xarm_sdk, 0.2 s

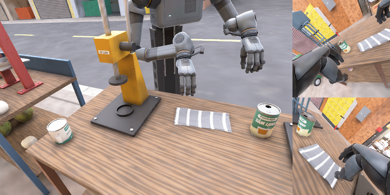R 509 -164 115, 19 -8 -98, 91 -36 20, 41, tips 16 18 124, 26 75 124, 6 75 124, -15 75 121. L 508 130 154, 12 -5 -99, -93 33 -13, 40, tips 17 -18 124, 26 -75 125, 6 -75 125, -15 -75 121. Camera 1048 -492 502, -81 20 -55, 30 95 -10
right.set_servo_cartesian([508.6, -164.0, 115.3, 168.2, 0.5, 68.4])
right.set_gripper_position(359)
right.move_thumb(16.5, 18.0, 123.7)
right.move_index(26.1, 75.0, 124.5)
right.move_middle(5.6, 75.1, 124.1)
right.move_ring(-15.1, 75.0, 121.2)
left.set_servo_cartesian([508.3, 129.5, 153.9, -172.4, -0.6, -109.5])
left.set_gripper_position(358)
left.move_thumb(16.7, -18.0, 124.0)
left.move_index(26.1, -74.8, 124.5)
left.move_middle(5.6, -74.9, 124.7)
left.move_ring(-15.1, -75.0, 121.2)

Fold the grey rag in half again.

right.set_servo_cartesian([514.4, -167.2, 106.2, 171.0, 3.2, 72.3])
right.set_gripper_position(357)
right.move_thumb(16.3, 17.7, 123.6)
right.move_index(26.2, 75.3, 124.4)
right.move_middle(5.6, 75.4, 124.7)
right.move_ring(-15.5, 75.0, 121.2)
left.set_servo_cartesian([508.5, 129.4, 153.8, -172.4, -0.6, -109.5])
left.set_gripper_position(355)
left.move_thumb(16.7, -17.8, 124.0)
left.move_index(26.2, -75.3, 124.8)
left.move_middle(5.6, -75.6, 124.6)
left.move_ring(-15.6, -75.7, 120.9)
